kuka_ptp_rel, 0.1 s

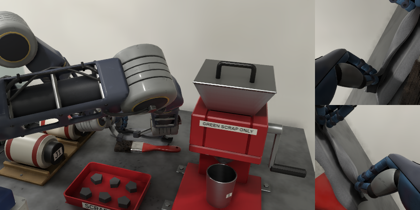R joints 59 78 43 88 -76 -14 1, 799 -348 40, 37 7 -93, 87 31 37, 0, tips 14 27 104, 18 38 104, 3 38 106, -11 38 103. L joints -43 72 -9 83 -132 40 155, 801 -203 37, 48 9 -87, -87 21 -45, 0, tips 12 -32 105, 18 -42 105, 3 -41 107, -10 -38 103. Torso joints 666. Camera -31 -596 580, 85 27 -45, 30 -95 1

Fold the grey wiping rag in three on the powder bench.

R: PTP_REL {A1 0.13, A2 -0.45, A3 -0.25, A4 0.65, A5 0.52, A6 0.18, A7 -0.21}
L: PTP_REL {A1 -0.04, A2 -0.09, A3 0.04, A4 0.19, A5 -0.02, A6 0.11, A7 0.06}
L: GRIP(0.3)
